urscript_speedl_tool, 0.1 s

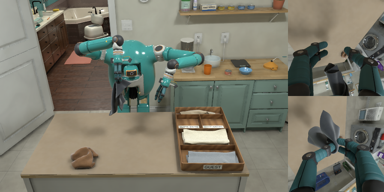R -173 675 1425, 0 87 -50, 0 -50 -87, 1, tips 0 -8 143, 12 9 145, -12 10 145. L 67 835 1458, -40 86 -31, 13 -28 -95, 39, tips 0 29 146, 12 -28 147, -12 -28 147. Base. Camera 1878, -2 48 87, 100 3 0

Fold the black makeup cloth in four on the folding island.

speedl(in_tool([0.000, 0.000, 0.000, 0.00, 0.00, 0.00]), a=5) # right
rq_move(255) # right
set_thumb([0.000, 0.000, 0.000]) # right
set_index([0.000, 0.000, 0.000]) # right
set_middle([0.000, 0.000, 0.000]) # right
speedl(in_tool([0.000, 0.000, 0.000, 0.00, 0.00, 0.00]), a=5) # left
rq_move(175) # left
set_thumb([0.000, 0.000, 0.000]) # left
set_index([0.000, 0.000, 0.000]) # left
set_middle([0.000, 0.000, 0.000]) # left
set_base([-0.005, -0.138, 0.00])
